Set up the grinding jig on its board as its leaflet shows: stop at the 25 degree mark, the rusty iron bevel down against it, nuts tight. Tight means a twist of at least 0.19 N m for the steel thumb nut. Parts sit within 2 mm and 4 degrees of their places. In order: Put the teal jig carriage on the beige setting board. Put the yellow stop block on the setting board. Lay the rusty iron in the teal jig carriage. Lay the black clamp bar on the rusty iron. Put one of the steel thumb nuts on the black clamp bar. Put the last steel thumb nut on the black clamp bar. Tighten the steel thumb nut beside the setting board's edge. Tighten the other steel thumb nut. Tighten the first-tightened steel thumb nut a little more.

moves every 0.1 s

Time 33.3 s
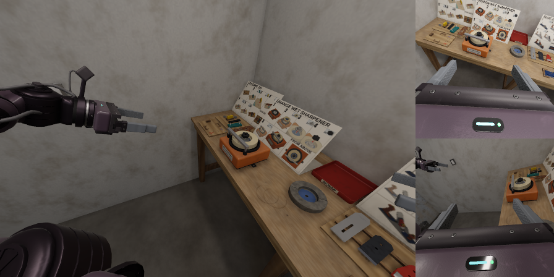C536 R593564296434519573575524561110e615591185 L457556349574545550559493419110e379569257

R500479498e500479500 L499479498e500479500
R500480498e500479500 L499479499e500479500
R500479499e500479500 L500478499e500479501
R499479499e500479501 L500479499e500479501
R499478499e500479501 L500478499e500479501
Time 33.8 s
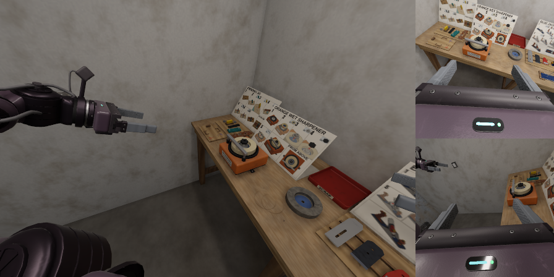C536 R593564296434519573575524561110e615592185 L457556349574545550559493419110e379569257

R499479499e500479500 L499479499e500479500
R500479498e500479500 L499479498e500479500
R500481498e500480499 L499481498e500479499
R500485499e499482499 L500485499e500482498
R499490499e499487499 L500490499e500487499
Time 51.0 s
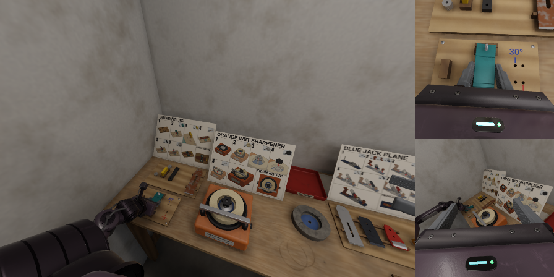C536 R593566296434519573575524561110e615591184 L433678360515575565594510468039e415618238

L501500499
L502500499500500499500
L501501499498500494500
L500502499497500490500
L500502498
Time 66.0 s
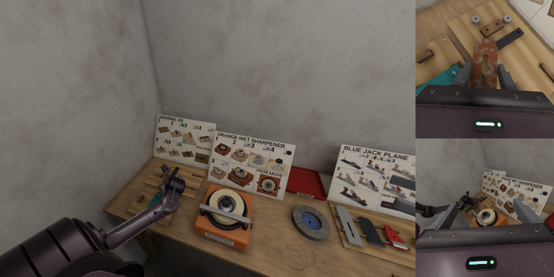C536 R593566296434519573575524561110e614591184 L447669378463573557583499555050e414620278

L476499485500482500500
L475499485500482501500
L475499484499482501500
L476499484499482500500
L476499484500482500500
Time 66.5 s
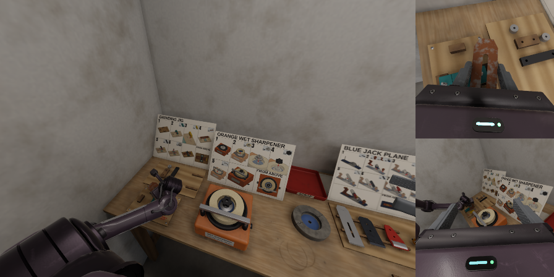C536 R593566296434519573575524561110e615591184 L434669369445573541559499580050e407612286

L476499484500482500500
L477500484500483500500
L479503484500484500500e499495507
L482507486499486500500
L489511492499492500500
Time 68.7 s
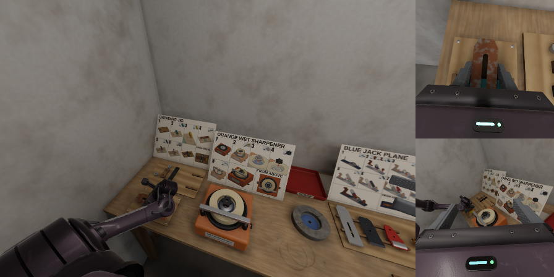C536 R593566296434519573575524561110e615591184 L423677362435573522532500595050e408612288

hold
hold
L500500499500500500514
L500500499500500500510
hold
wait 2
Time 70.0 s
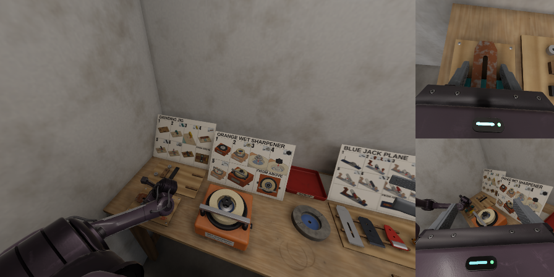C536 R593566296434519573575524561110e614591184 L423674362436573522532500595060e406610289

L503480508500510500500
L505488512500514500500
L507496514500516500500
L508500514500517500500
L507500515501518500500
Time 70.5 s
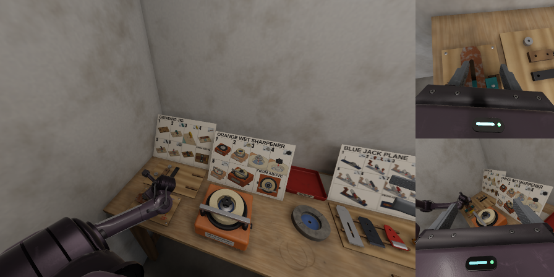C536 R593566296434519573575524561110e615591184 L426668368444573538556500583060e406612283

L507500515501517500500
L507499514501517500500
L508499514501518500500e518518474
L508500514501518500500e519516476
L508500515501517500500e518513480
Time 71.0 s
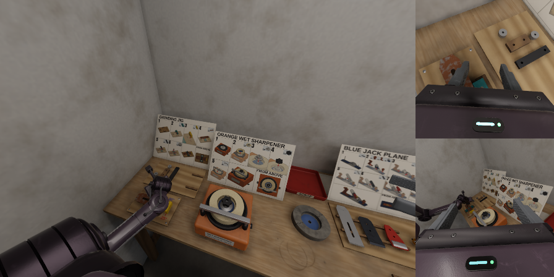C536 R593566296434519573575524561110e615591184 L431668377459573555580500560060e414622268

L508500514501517500500e517510484
L508500514501518500500e516509486
L508500513501518500500e515508490
L509499513501517500500
L509499513501517500500
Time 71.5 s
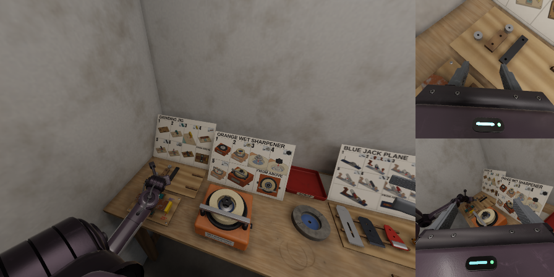C536 R593566296434519573575524561110e615591184 L436669385479572566595500530060e422627262

L508500513500518500500
L508500513500518500500
L509500513500517499500e507502510
L509500512500517499500e505501513
L509499512501517500500e501499516
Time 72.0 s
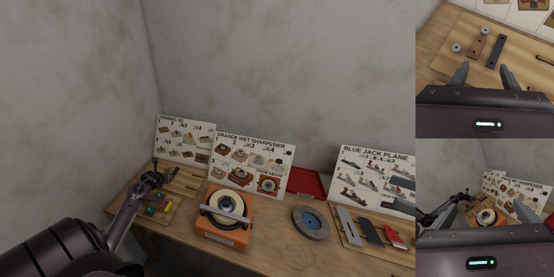C536 R593566296434519573575524561110e614591184 L441669393502572569600500497060e425628266

L508499512501517500500e498498518
L507499510500516500500
L507499508500514500500
L504499506500510500500
L502500503500507499500
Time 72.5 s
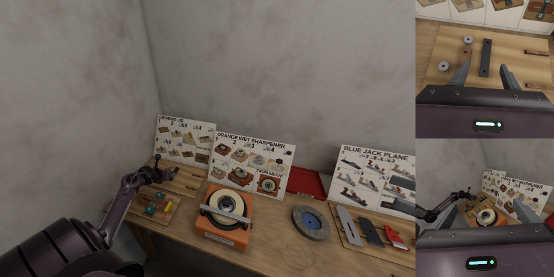C536 R593566296434519573575524561110e615591184 L445669398520572567596500470060e423626274

L502499501
L501499500500501500500
hold
L499499499
L499500500500500500480
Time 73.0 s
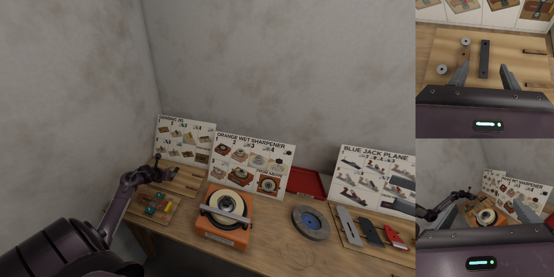C536 R593566296434519573575524561110e614591184 L445669399523571566594500467060e423625276

L501506503
L503512508e499497509
L503517512e496495514
L504520513e500496516
L503518510e502497513
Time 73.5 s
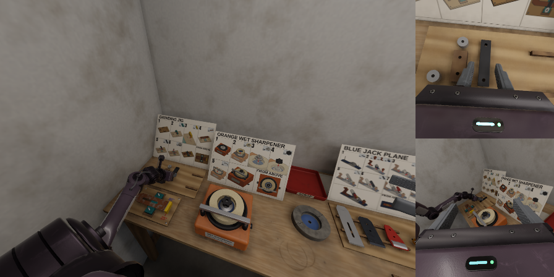C536 R593566296434519573575524561110e615591184 L448678404523572566594500467040e422624281

L502511506e501497510
L501504502e500498506
L500500500
hold
hold
L500500499500500500460
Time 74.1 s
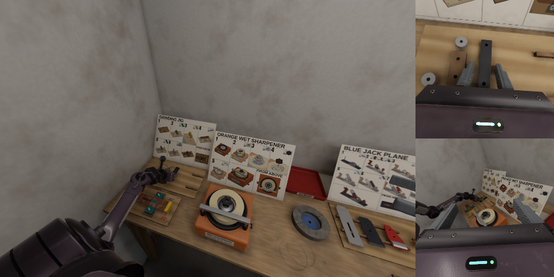C536 R593566296434519573575524561110e615591184 L448680406523571566594500467040e422623284

hold
hold
hold
hold
hold
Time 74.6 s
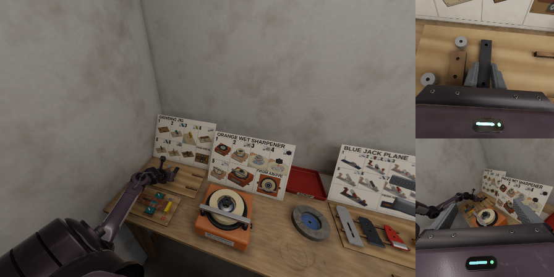C536 R593566296434519573575524561110e615591184 L448680406523572566594500467023e422623284

L499497499
L500489499
L499479498
L497471492
L495467483e492500486
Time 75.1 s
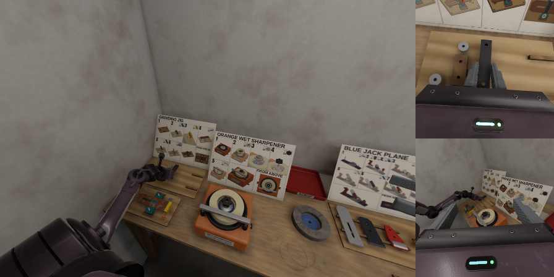C536 R593566296434519573575524561110e614591183 L447672404523572566594500467023e420622282

L491478468e491502471
L487492454e489502458
L485499448e490500451
L484500447e493497450
L484500448e495494450
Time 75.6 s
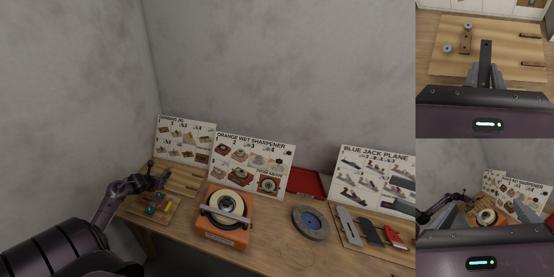C536 R593566296434519573575524562110e615591184 L440667381523571566594500467023e415622259

L485501449e497492450
L486501452e500490454
L487501458
L490503470500499500500
L494505483
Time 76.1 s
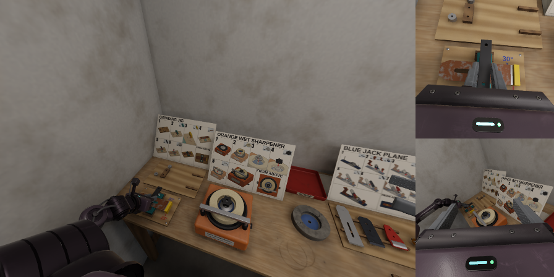C536 R593566296434519573575524562110e615591184 L433667358522572566595500468023e414617236

L498504493
L499502498
hold
L499499499
hold
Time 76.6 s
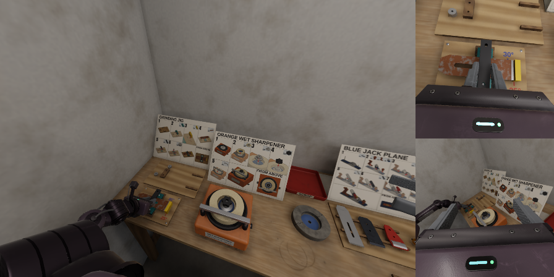C536 R593566296434519573575524561110e615591184 L432668356522572566595500468023e415616234

L499502499
L499504500
L500505500
L500505499
L499505499
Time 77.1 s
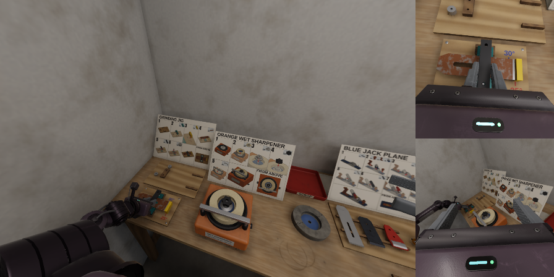C536 R593566296434519573575524561110e615591184 L432671356522572566595500468023e415616234

L499505499
L500505499
L500505499
L499505499
L499505499
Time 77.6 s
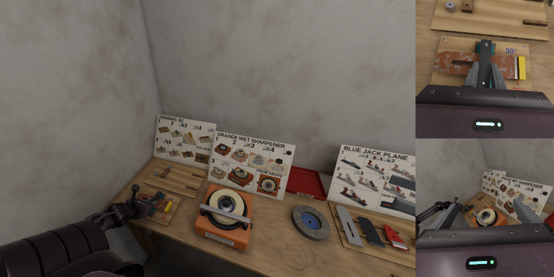C536 R593566296434519573575524561110e615591184 L432674356522572566595500468023e415617235

L499504499
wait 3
L500500499500500500515
L500500499500500500510
hold
hold
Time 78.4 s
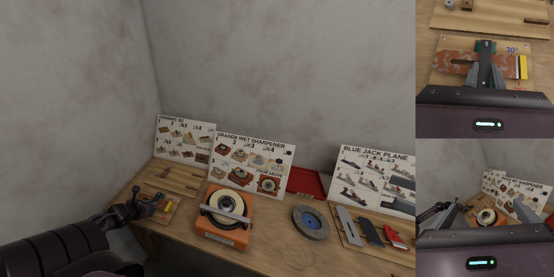C536 R593566296434519573575524561110e615591184 L432675356522571566595500468023e416617235

hold
hold
hold
hold
L499491501500500500505
L498483504500499500500e500501502
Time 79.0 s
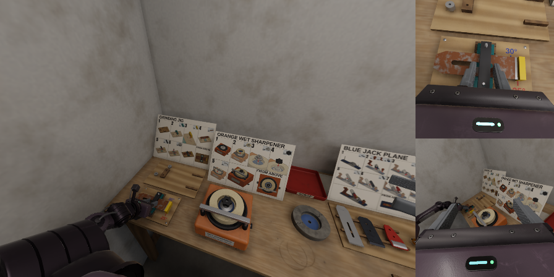C536 R593566296434519573575524561110e615591184 L432673357522572566595500468033e415617235

L496483513500493500500
L494488524500488500500
L494494532501485500500
L493498535501483500500
L492500535500483500500
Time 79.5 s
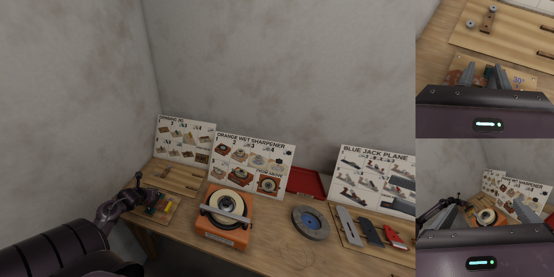C536 R593566296434519573575524561110e615591184 L429669372505571570600500493038e419623244

L491500534500483500500
L491499534500482500500e510511532
L492499534500482500500e509508535
L493500534501483500500e505504538
L493500533501483500500e503500540
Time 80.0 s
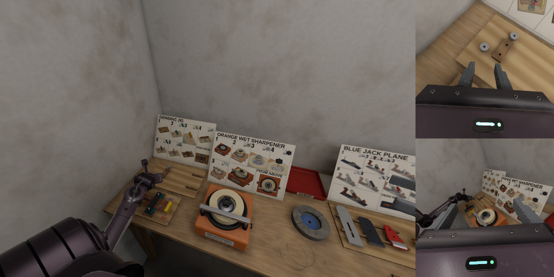C536 R593566296434519573575524561110e615591184 L426669392482571568597499526038e424627262

L493500530500484501500e503498540
L493499526500486501500
L495499518500489500500
L496499511501493500500
L498499505
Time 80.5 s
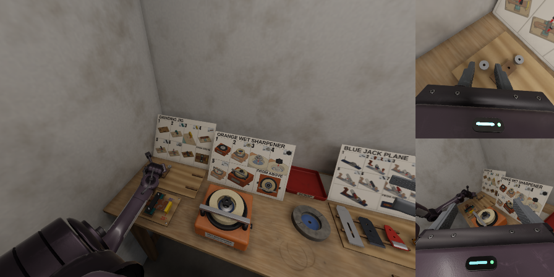C536 R593566296434519573575524561110e614591183 L423669403468571563589500545038e425626278

hold
L500499499500500500500
hold
L500500500
L498506502
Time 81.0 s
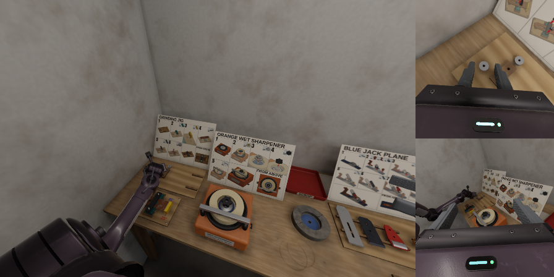C536 R593566296434519573575524561110e614591184 L423669403468571563589500545038e425626279

L497512504
L496518506
L495521508
L495517507
L496511505
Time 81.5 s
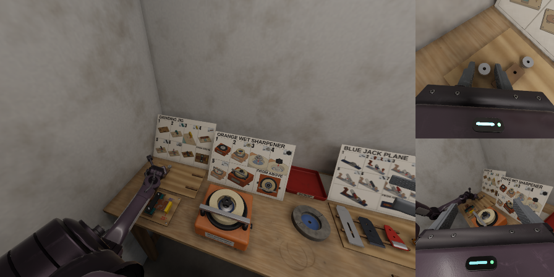C536 R593566296434519573575524561110e614591183 L421679407468571563589500545038e427625284

L498505502
hold
hold
hold
L499499499500500500462
hold
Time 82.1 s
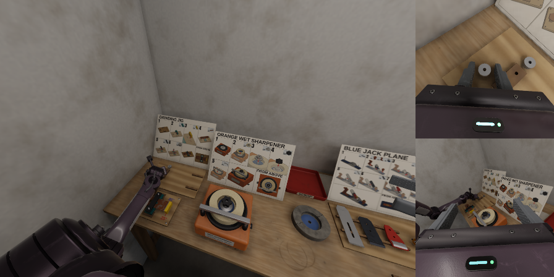C536 R593566296434519573575524561110e614591184 L421680408468571563589500545038e428625285

hold
L500499499
hold
hold
L500498499
L500491499e503501500
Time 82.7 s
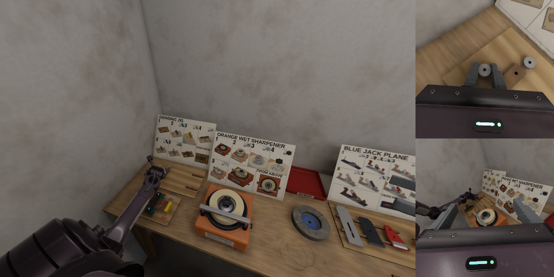C536 R593566296434519573575524561110e614591184 L421680408468571563589500545023e428625284

L499482499
L500472497500501500500
L502466493500503500500
L506475485500509500500
L510489476500514500500e499507471
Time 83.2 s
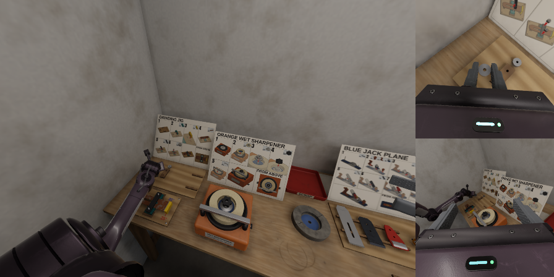C536 R593566296434519573575524561110e614591183 L423666403474571566593500536023e425625279

L511497472500516500500e502508466
L511499472500517500500
L512500472500517500500
L512500472500517499500
L512500471500517499500
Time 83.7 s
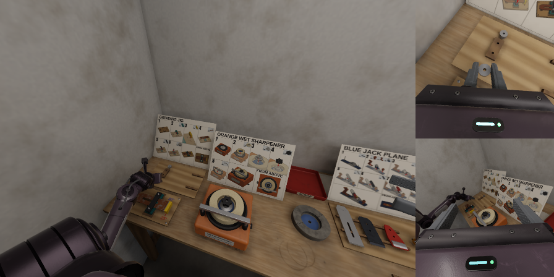C536 R593566296434519573575524562110e615591184 L429666388496571570600500505023e425628261

L512500471500517500500e498498477
L512500471500517500500e497496480
L512500471500517499500e494495482
L510500474500515499500e492494485
L509501477500513500500e492494489
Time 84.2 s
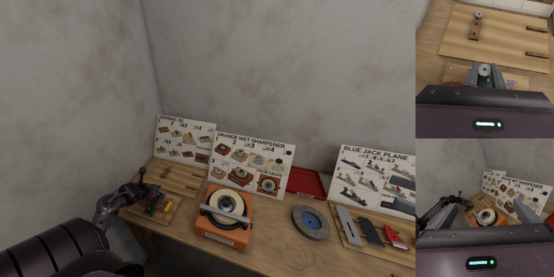C536 R593566296434519573575524561110e615591184 L435666373518571568597500475023e422625249

L506505485500509500500e495496493
L503508492500505500500e498498497
L501505496e500499500
hold
hold
hold
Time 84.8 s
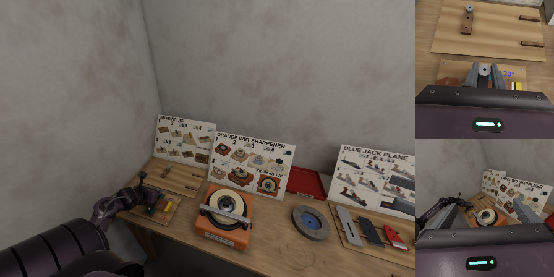C536 R593566296434519573575524561110e615591184 L437668369522571567595501468023e421624246

L500501499
L500503500500500499500
L499505500
L499505500
L499505499
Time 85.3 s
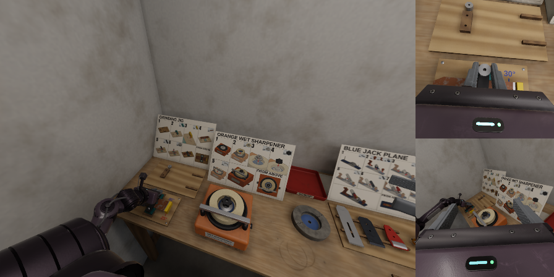C536 R593566296434519573575524561110e615591184 L437671370523571567595500468023e421624247

L500504499
L500502499
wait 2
L499500499500500500515
L499500499500500500510
hold
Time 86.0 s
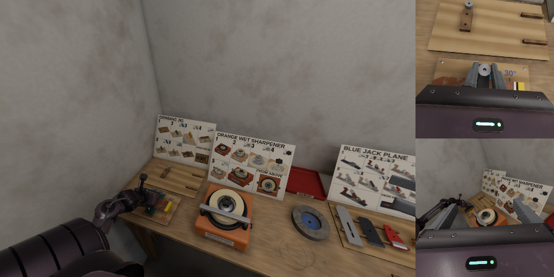C536 R593566296434519573575524561110e615591184 L437672370523571567595500468026e421624246

hold
hold
hold
hold
hold
L500491502500500500504
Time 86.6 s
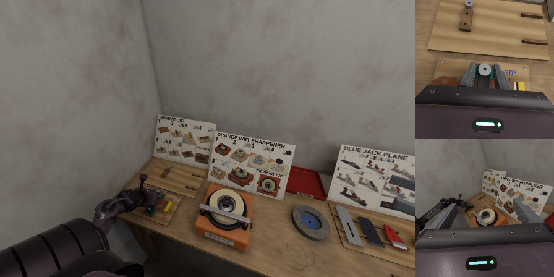C536 R593566296434519573575524561110e615591184 L437672370523571567595500468033e421624246

L500484508500499500500
L500488524500497500500e501505524
L501495539500495500500e504508537
L501500549501494500500e505506544
L501502552501494500500e507503546
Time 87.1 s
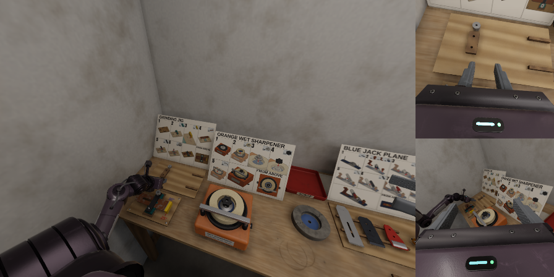C536 R593566296434519573575524561110e615591184 L438668389518570569597500475037e422626261

L501502551501494500500e508500547
L501501550501493500500
L501500547501494500500e500490545
L501500541501495500500e500488541
L500501530501495500500
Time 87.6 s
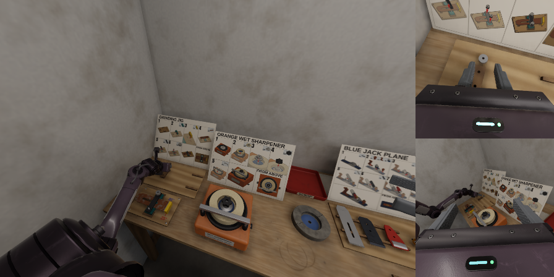C536 R593566296434519573575524561110e615591183 L439669414510570571599500486037e424623285

L500501519
L500499508
hold
hold
hold
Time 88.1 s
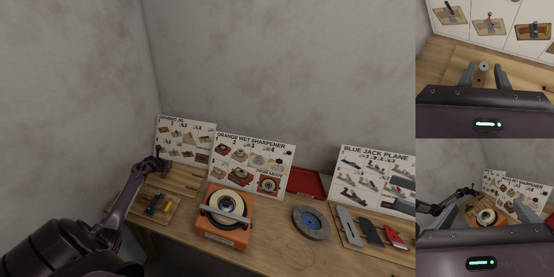C536 R593566296434519573575524561110e614591184 L439669418509569571599500488037e426622290

L500506503
L501514506e501496510
L501518508500499500500e499493513
L500520508
L500516507
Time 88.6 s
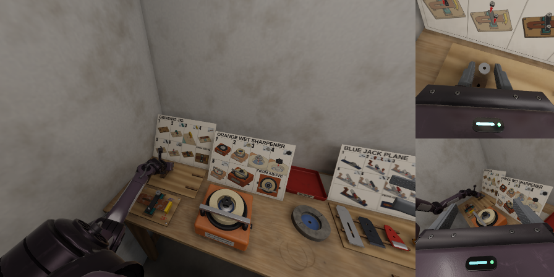C536 R593566296434519573575524561110e615591183 L439678422508570571599500488037e426620295

L500511505
L500505502
hold
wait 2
L499499499500500500463
hold
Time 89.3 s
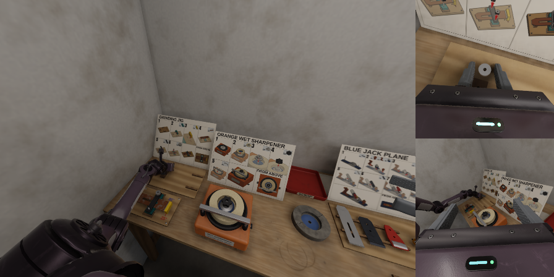C536 R593566296434519573575524561110e614591183 L439680423508570571599500488037e428619297

hold
hold
hold
hold
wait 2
L500494499
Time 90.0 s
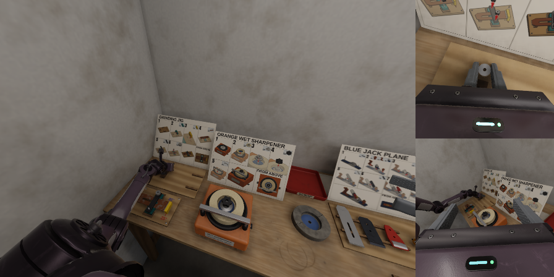C536 R593566296434519573575524561110e614591183 L439680423508570571599500488023e427619297

L500485499
L500473496
L499464491500501500500e492501491
L497468479500502500500e489505481
L496483461500503500500e485508466
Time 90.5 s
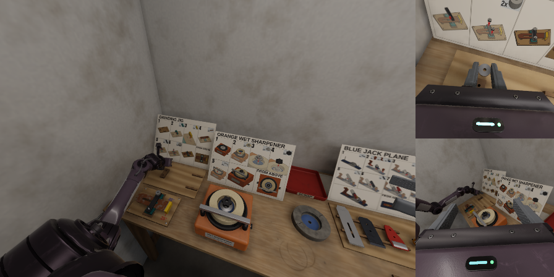C536 R593566296434519573575524561110e614591183 L439666419509570571599500487023e423620291

L495495449500504500500e483508455
L493499446500505500500e485506452
L493500446500505499500e487503452
L494500446500504499500e489499451
L494500446500504500500e491496451
